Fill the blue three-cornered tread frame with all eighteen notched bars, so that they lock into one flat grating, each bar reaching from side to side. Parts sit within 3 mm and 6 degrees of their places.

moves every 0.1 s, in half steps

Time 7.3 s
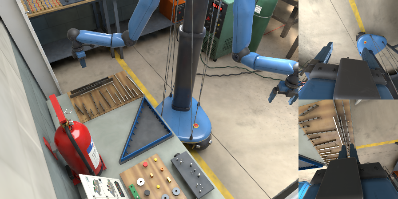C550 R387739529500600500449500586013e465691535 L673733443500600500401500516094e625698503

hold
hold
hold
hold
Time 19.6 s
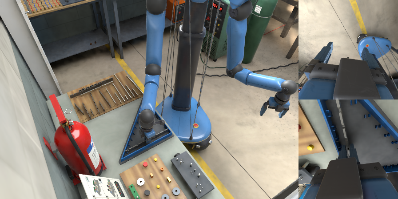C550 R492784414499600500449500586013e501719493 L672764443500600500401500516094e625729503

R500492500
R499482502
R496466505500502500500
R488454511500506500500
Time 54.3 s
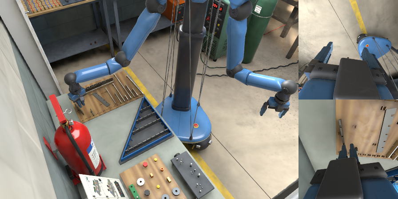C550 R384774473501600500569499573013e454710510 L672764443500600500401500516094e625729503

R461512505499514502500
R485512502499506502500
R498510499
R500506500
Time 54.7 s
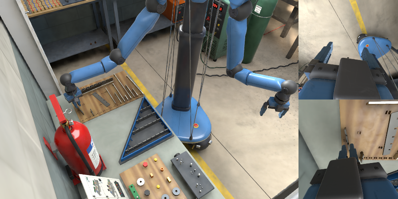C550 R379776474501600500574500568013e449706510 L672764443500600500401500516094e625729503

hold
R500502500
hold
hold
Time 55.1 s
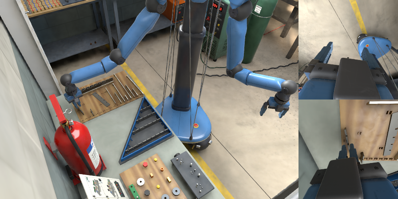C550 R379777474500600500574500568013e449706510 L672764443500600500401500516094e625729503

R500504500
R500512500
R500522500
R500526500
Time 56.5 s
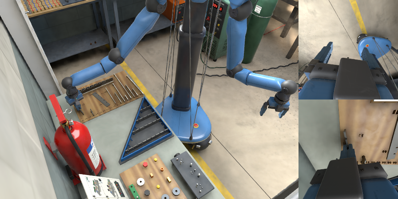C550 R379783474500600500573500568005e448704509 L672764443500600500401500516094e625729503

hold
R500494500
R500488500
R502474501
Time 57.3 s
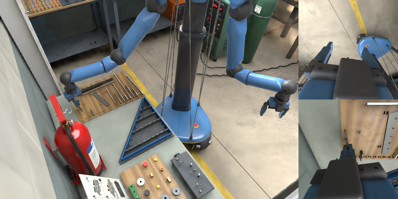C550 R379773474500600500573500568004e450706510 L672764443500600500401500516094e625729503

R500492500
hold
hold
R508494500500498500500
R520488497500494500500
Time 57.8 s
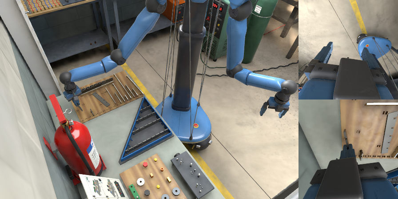C550 R379773474500600500573500568004e451707510 L672764443500600500401500516094e625729503

R545486495502484501500
R573486494502474501500
R596492493502466501500
R613496492502460501500
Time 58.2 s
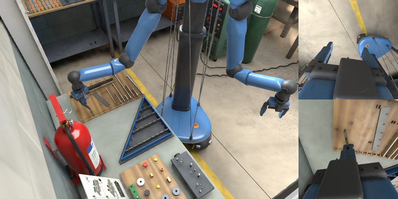C550 R394770473499600501560500580004e463717513 L672764443500600500401500516094e625729503

R620498490502458501500
R620500490502458501500
R620502490500456500500
R620502490500456500500
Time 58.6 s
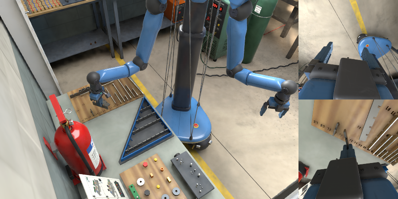C550 R420770470497600501531500595004e483726519 L672764443500600500401500516094e625729503

R620500490502458501500
R620498490501458502500
R620500490499456502500
R620502488500456500500
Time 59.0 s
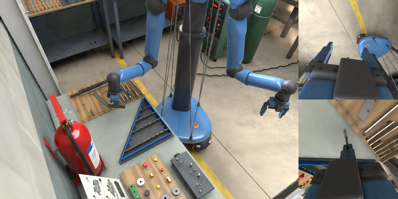C550 R443770468495600501503500600004e498730529 L672764443500600500401500516094e625729503

R620500488500458500500
R619498487500458500500
R618500489498458499500
R612502489498460499500
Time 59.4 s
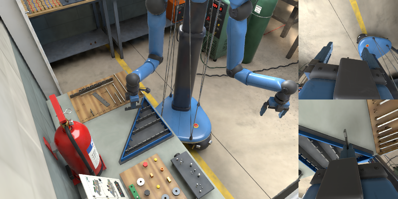C550 R473770466494600498467500594004e506731538 L672764443500600500401500516094e625729503

R593504490500468500500
R567506491500476500500
R538510492498486499500
R516512496
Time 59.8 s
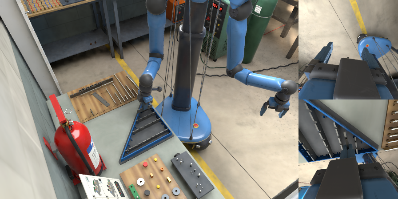C550 R488771464494600497450500586004e507731542 L672764443500600500401500516094e625729503

R504510499501498498500
R500506500
hold
hold
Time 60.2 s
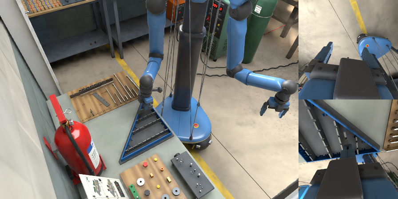C550 R488773464495600497449500586004e507731542 L672764443500600500401500516094e625729503

hold
R499506502
R501514502
R501516502499500502500
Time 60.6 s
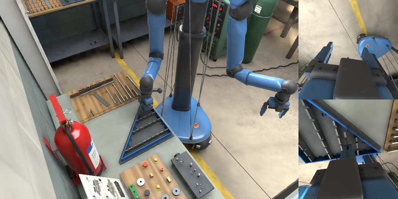C550 R488775464494600497449500586004e507731543 L672764443500600500401500516094e625729503

R502512501
R505508504
R507504504
R504504501502500494500
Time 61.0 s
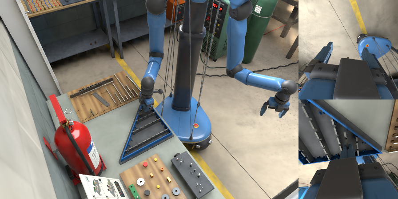C550 R489777465494600497449499586004e507731544 L672764443500600500401500516094e625729503

R502506501505500491500
R500510500505500491500
R498516501504500493500
R498518501
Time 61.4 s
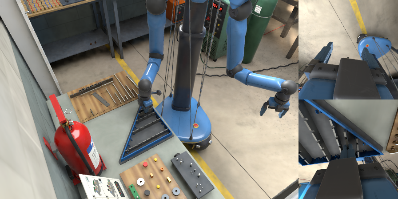C550 R489780464500600500449500586004e507731542 L672764443500600500401500516094e625729503

R499516502501500498500
R500514500
R500514500
R500510500
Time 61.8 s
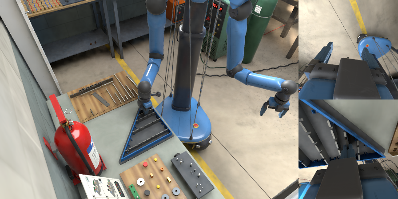C550 R489783465500600500449500586004e507731542 L672764443500600500401500516094e625729503

R500506500
hold
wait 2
R500506500500500500514
R500506500500500500508
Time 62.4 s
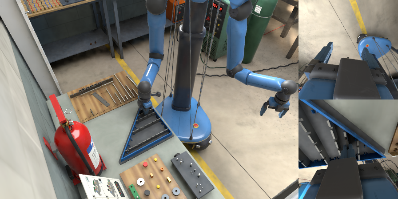C550 R489783465500600500449500586004e507731542 L672764443500600500401500516094e625729503

hold
hold
R500500500
hold
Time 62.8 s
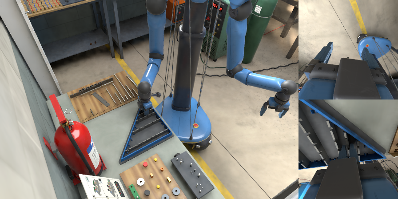C550 R489784464500600500449500586012e507731542 L672764443500600500401500516094e625729503

hold
hold
hold
R500492500
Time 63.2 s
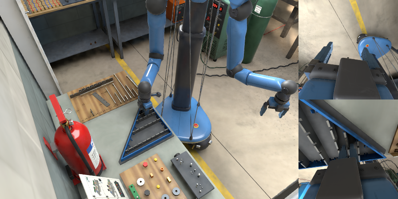C550 R489784465500600500449500586012e507731542 L672764443500600500401500516094e625729503

R499480502
R494464505
R484452512
R462460530
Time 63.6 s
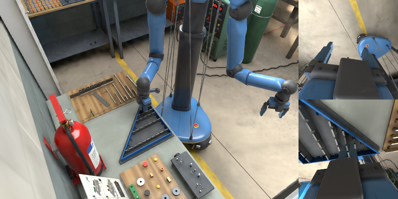C550 R486775467500600500449500586012e507731542 L672764443500600500401500516094e625729503

R439476551
R421490570
R409496581
R403498586
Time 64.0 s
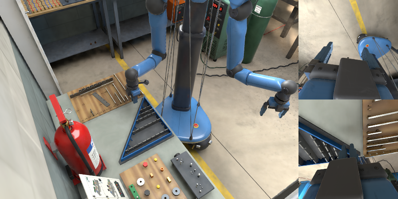C550 R468773482501600500449501586012e511730547 L672764443500600500401500516094e625729503

R403498588
R403500588
R402502585
R402502585
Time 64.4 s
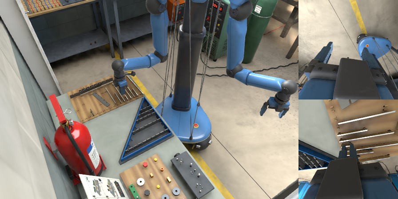C550 R447773501501600499449501586012e514731543 L672764443500600500401500516094e625729503

R399502587
R402502585
R402502585
R401500587
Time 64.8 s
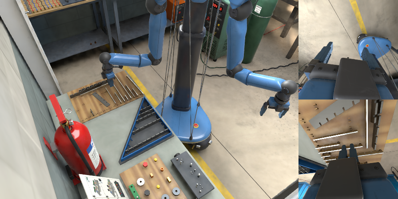C550 R426773520501600499449501586012e504731537 L672764443500600500401500516094e625729503

R404498584
R418502574
R437506556
R463512535
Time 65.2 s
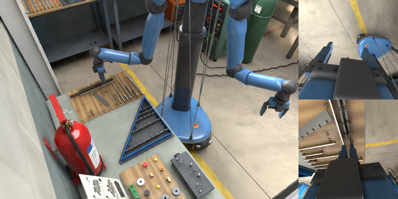C550 R411774533501600499449501586012e489730537 L672764443500600500401500516094e625729503

R483516514
R495514503
R500508500
hold
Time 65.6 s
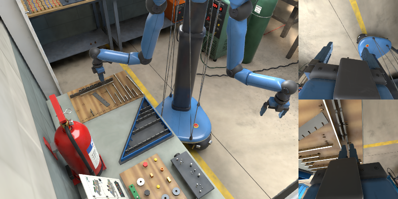C550 R409777535501600500449500586012e488729537 L672764443500600500401500516094e625729503

hold
hold
R500506500
R500512500500502500500
R500522500
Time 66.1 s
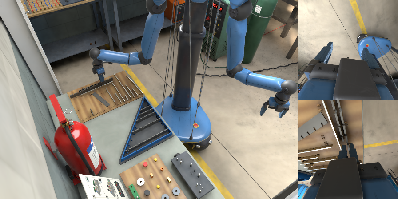C550 R409779535500600500450500586012e488729537 L672764443500600500401500516094e625729503

R500528500
R500522500
R501512498
hold
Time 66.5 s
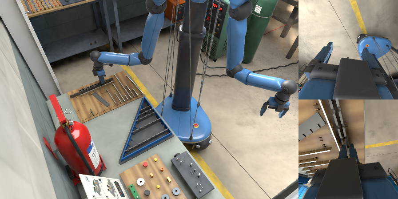C550 R409783535501600500450500586012e488729537 L672764443500600500401500516094e625729503

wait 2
R499500502500500500487
hold
R500500500
hold
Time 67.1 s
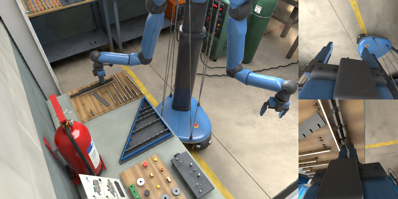C550 R409783535500600500450500586007e488729537 L672764443500600500401500516094e625729503

hold
hold
R500496500
R502488501
R500472500
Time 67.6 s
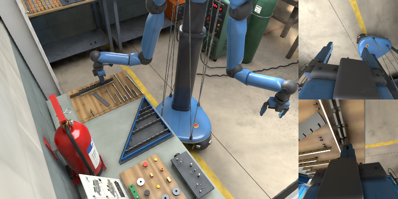C550 R409782535501600500450500586005e488729537 L672764443500600500401500516094e625729503

R498458499
R500454500
R500464500
R500478500
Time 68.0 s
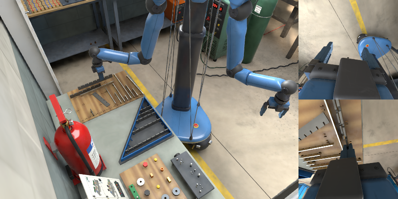C550 R409774535501600500450500586005e487729537 L672764443500600500401500516094e625729503

hold
hold
R498498499499500502500
hold
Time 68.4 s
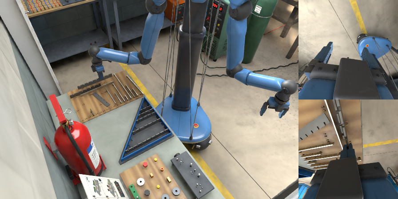C550 R409773534500600500450500586005e487729537 L672764443500600500401500516094e625729503

R500496500
R505494497
R509490492
R521488477
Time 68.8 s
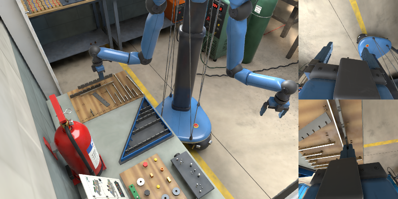C550 R410772533500600500450500586005e488729537 L672764443500600500401500516094e625729503

R539486453
R558488432
R574492420
R581496411498500501500
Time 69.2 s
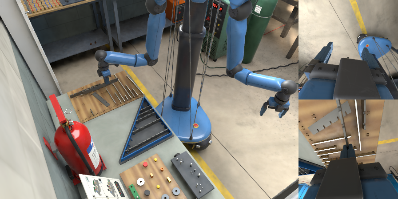C550 R422770520500600501450499586005e498731536 L672764443500600500401500516094e625729503

R579500409
R579500409
R580500407
R580500405498500501500
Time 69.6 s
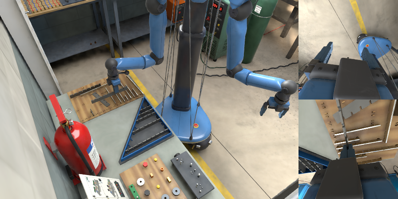C550 R441771497499600501450499587005e507731538 L672764443500600500401500516094e625729503

R581498403
R582498406
R582498407
R580498407
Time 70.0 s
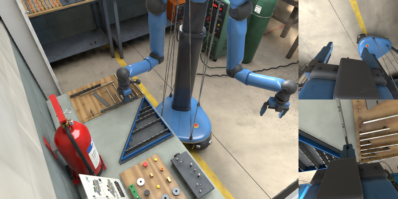C550 R460770477498600500450499587005e507731539 L672764443500600500401500516094e625729503

R580498407
R578498406498498501500
R580500407
R580498405
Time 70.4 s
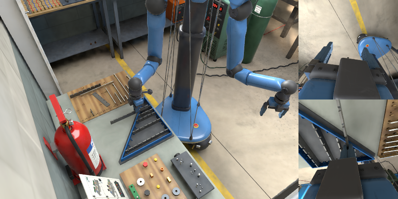C550 R477771456498600500449499586005e504731532 L672764443500600500401500516094e625729503

R580496405
R578496404
R578496406
R571498417496500501500
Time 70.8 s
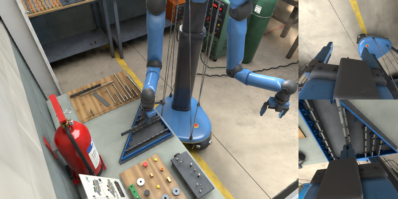C550 R493771439498600500449499586005e503728516 L672764443500600500401500516094e625729503

R555502433
R536504456
R517508478
R504508493
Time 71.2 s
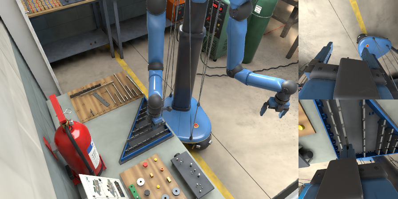C550 R501773428498600499449500586005e505726508 L672764443500600500401500516094e625729503

R499504498
R498502499
hold
R500498500
hold
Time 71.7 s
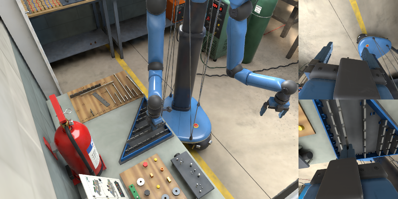C550 R501773428498600499449500586005e505726508 L672764443500600500401500516094e625729503

hold
R498504499499500502500
R499510498
R501512498
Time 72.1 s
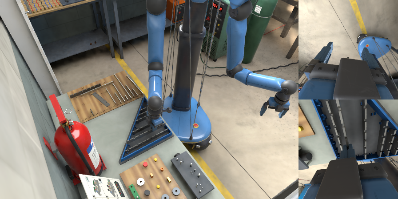C550 R501775428497600499449500586005e505726508 L672764443500600500401500516094e625729503

R502510501
R505506504
R507502506
R505502504
